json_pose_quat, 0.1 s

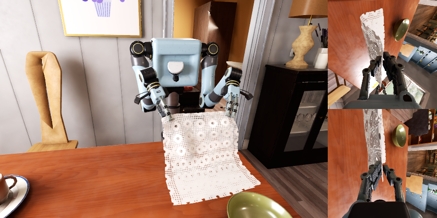R 555 -137 211, 66 33 -68, 72 1 70, 3. L 553 136 210, 66 -35 -66, 71 0 70, 3. Camera 1190 -276 527, -91 16 -38, 17 99 2
{"right": {"position": [0.555, -0.137, 0.211], "rotation": [0.155, 0.598, 0.695, 0.368], "gripper": 0.003}, "left": {"position": [0.553, 0.136, 0.210], "rotation": [0.382, 0.690, 0.596, 0.147], "gripper": 0.003}}

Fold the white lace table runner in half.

{"right": {"position": [0.522, -0.139, 0.178], "rotation": [0.154, 0.583, 0.694, 0.395], "gripper": 0.002}, "left": {"position": [0.520, 0.136, 0.177], "rotation": [0.409, 0.692, 0.576, 0.147], "gripper": 0.006}}
